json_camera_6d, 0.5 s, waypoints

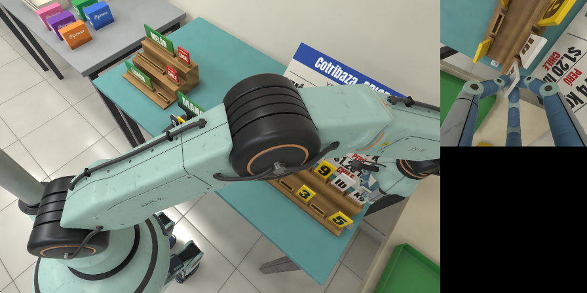R 385 115 606, -2 49 87, 67 -64 38, 9, tips 0 -14 147, 10 6 147, -10 6 147. Base. Camera 1561, 2 -50 -87
{"arm": {"position": [0.385, 0.115, 0.606], "rotation": [-0.743, -0.588, 0.321, 0.670, -0.641, 0.376], "gripper": 0.009, "thumb": [0.000, -0.014, 0.147], "index": [0.010, 0.006, 0.147], "middle": [-0.010, 0.006, 0.147]}, "base": [0.000, 0.000, 0.000]}

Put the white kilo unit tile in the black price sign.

{"arm": {"position": [0.386, 0.103, 0.585], "rotation": [-0.742, -0.588, 0.321, 0.670, -0.641, 0.376], "gripper": 0.027, "thumb": [0.000, 0.018, 0.125], "index": [-0.026, -0.015, 0.113], "middle": [0.025, -0.015, 0.114]}, "base": [0.000, 0.000, 0.000]}
